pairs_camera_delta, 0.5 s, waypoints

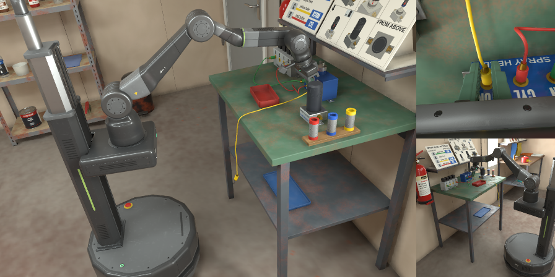R 428 -206 1431, 42 71 56, -25 -51 83, 14. Base. Camera 1570, -11 -83 -54

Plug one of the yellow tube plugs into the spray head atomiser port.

position x=-2 y=+1 z=-1 rotation rx=-0.1 ry=-0.1 rz=+0.2 grip=+20 | base forward=+0 left=+0 turn_left=+0.0
